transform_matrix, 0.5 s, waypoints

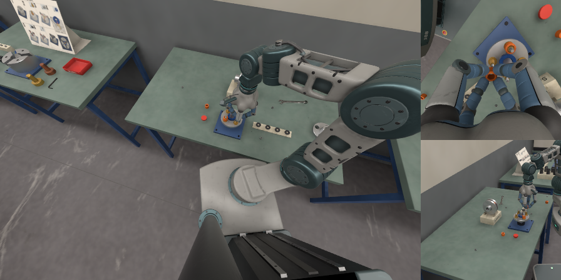R 359 -5 151, 0 -1 -100, 92 -38 0, 18, tips 0 -18 157, 19 0 157, 0 19 157, -18 0 156. Base. Camera 0 158 684, 42 -4 -91, -9 -100 0
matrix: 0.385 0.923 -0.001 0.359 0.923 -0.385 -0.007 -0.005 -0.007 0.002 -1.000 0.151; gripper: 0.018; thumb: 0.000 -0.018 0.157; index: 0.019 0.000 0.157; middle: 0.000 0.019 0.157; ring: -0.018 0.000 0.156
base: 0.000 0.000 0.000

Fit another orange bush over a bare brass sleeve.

matrix: 0.382 0.924 0.003 0.362 0.924 -0.382 -0.004 -0.003 -0.003 0.004 -1.000 0.150; gripper: 0.003; thumb: 0.000 -0.013 0.155; index: 0.012 0.000 0.154; middle: 0.000 0.010 0.153; ring: -0.013 0.000 0.154
